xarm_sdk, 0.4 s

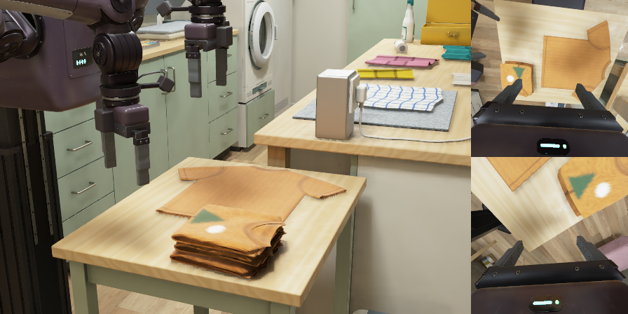R 360 -239 152, 0 0 -100, 87 -50 0, 110. L 441 -50 273, 0 0 -100, 0 100 0, 110. Base. Camera 914 -1089 494, -36 88 -31, 93 37 -1
right.set_servo_cartesian([359.8, -239.0, 151.7, -180.0, 0.1, 60.0])
right.set_gripper_position(850)
left.set_servo_cartesian([440.9, -49.8, 273.3, 179.8, -0.2, -180.0])
left.set_gripper_position(850)
base.move(0.0, 0.0, 0.0)

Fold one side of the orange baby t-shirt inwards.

right.set_servo_cartesian([357.7, -208.9, 145.4, -180.0, 0.1, 62.9])
right.set_gripper_position(722)
left.set_servo_cartesian([415.3, -11.3, 246.2, 179.7, -0.2, -170.6])
left.set_gripper_position(726)
